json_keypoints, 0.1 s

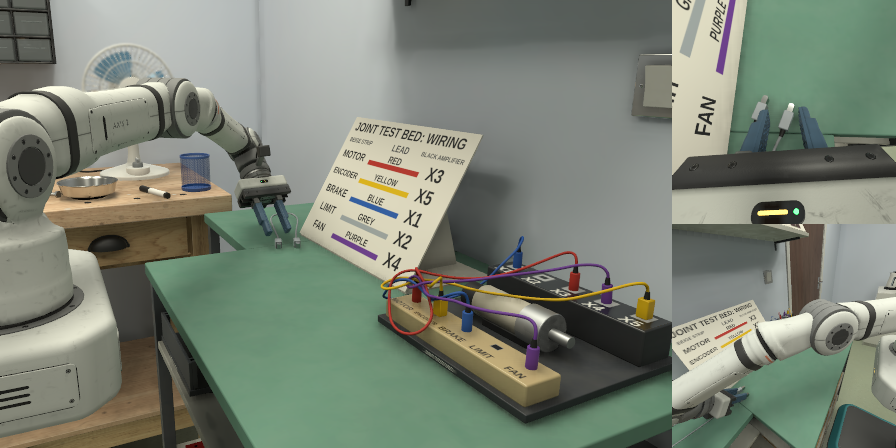R 547 437 41, 8 -70 -71, -99 -11 0, 35. Base. Camera 124 -710 372, 43 87 -26, 90 -44 1
{"arm": {"points": [537.2, 521.4, 125.8, 574.5, 440.4, 41.0, 520.2, 434.1, 40.7]}, "base": [0.0, 0.0, 0.000]}

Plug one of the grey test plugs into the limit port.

{"arm": {"points": [537.9, 521.6, 125.3, 575.1, 440.9, 40.1, 520.7, 434.5, 40.0]}, "base": [0.1, 0.0, 0.000]}
